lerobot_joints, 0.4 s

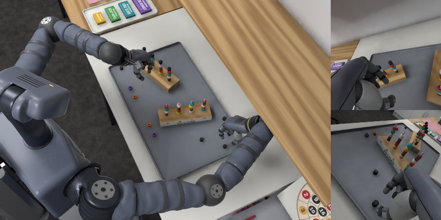R joints 68 33 -54 47 99 -101 -79, 587 -272 58, -19 -1 -98, -9 100 1, 14, tips 15 26 125, 15 68 125, 7 44 74, -10 40 66, -21 39 59. L joints 84 39 -72 123 55 -96 91, 505 90 198, 4 -18 -98, -98 -18 -1, 14, tips 15 -26 124, 15 -68 126, 7 -43 74, -10 -40 66, -22 -39 59. Torso joints 630. Camera -8 -575 1301, 35 38 -85, 73 -68 -1
{"right_j1.pos": 68.0, "right_j2.pos": 33.3, "right_j3.pos": -53.6, "right_j4.pos": 47.2, "right_j5.pos": 99.0, "right_j6.pos": -100.8, "right_j7.pos": -79.2, "right_grip.pos": 15, "right_thumb_x.pos": 15.0, "right_thumb_y.pos": 26.4, "right_thumb_z.pos": 124.6, "right_index_x.pos": 14.9, "right_index_y.pos": 67.7, "right_index_z.pos": 125.2, "right_middle_x.pos": 6.6, "right_middle_y.pos": 43.7, "right_middle_z.pos": 74.1, "right_ring_x.pos": -9.5, "right_ring_y.pos": 40.1, "right_ring_z.pos": 66.0, "right_little_x.pos": -21.3, "right_little_y.pos": 39.1, "right_little_z.pos": 59.4, "left_j1.pos": 83.9, "left_j2.pos": 38.6, "left_j3.pos": -71.9, "left_j4.pos": 122.8, "left_j5.pos": 55.1, "left_j6.pos": -95.8, "left_j7.pos": 90.8, "left_grip.pos": 15, "left_thumb_x.pos": 14.9, "left_thumb_y.pos": -26.2, "left_thumb_z.pos": 124.0, "left_index_x.pos": 15.2, "left_index_y.pos": -67.5, "left_index_z.pos": 125.6, "left_middle_x.pos": 6.6, "left_middle_y.pos": -43.1, "left_middle_z.pos": 74.0, "left_ring_x.pos": -9.8, "left_ring_y.pos": -40.1, "left_ring_z.pos": 65.9, "left_little_x.pos": -21.6, "left_little_y.pos": -39.1, "left_little_z.pos": 59.4, "t1.pos": 629.6}

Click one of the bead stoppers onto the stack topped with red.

{"right_j1.pos": 66.4, "right_j2.pos": 33.4, "right_j3.pos": -53.6, "right_j4.pos": 47.4, "right_j5.pos": 98.5, "right_j6.pos": -99.5, "right_j7.pos": -80.1, "right_grip.pos": 14, "right_thumb_x.pos": 15.0, "right_thumb_y.pos": 26.5, "right_thumb_z.pos": 124.6, "right_index_x.pos": 14.8, "right_index_y.pos": 67.5, "right_index_z.pos": 125.2, "right_middle_x.pos": 6.6, "right_middle_y.pos": 43.8, "right_middle_z.pos": 74.3, "right_ring_x.pos": -9.5, "right_ring_y.pos": 40.1, "right_ring_z.pos": 66.1, "right_little_x.pos": -21.6, "right_little_y.pos": 39.0, "right_little_z.pos": 59.7, "left_j1.pos": 83.9, "left_j2.pos": 38.6, "left_j3.pos": -71.9, "left_j4.pos": 122.8, "left_j5.pos": 55.1, "left_j6.pos": -95.8, "left_j7.pos": 90.8, "left_grip.pos": 14, "left_thumb_x.pos": 14.9, "left_thumb_y.pos": -26.3, "left_thumb_z.pos": 124.0, "left_index_x.pos": 14.9, "left_index_y.pos": -66.8, "left_index_z.pos": 125.6, "left_middle_x.pos": 6.5, "left_middle_y.pos": -42.8, "left_middle_z.pos": 73.5, "left_ring_x.pos": -9.9, "left_ring_y.pos": -40.3, "left_ring_z.pos": 65.5, "left_little_x.pos": -21.4, "left_little_y.pos": -39.1, "left_little_z.pos": 59.5, "t1.pos": 629.6}
